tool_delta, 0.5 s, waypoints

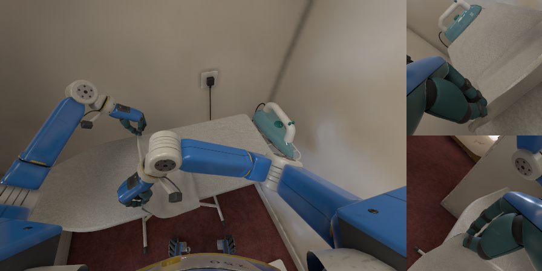R -176 487 148, 1 100 0, -96 1 -28, 0, tips 16 45 122, 19 57 124, 3 46 125. L -255 488 413, 0 100 0, -96 0 -28, 0, tips 15 -39 125, 22 -49 125, 4 -47 126. Base. Head -3 51. Camera 1492, 0 78 63, 100 0 0

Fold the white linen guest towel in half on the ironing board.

R500567576499500500501t503524488i501484493m503491495 L500565576500500501500t505467484i497522489m501512494 B500501499
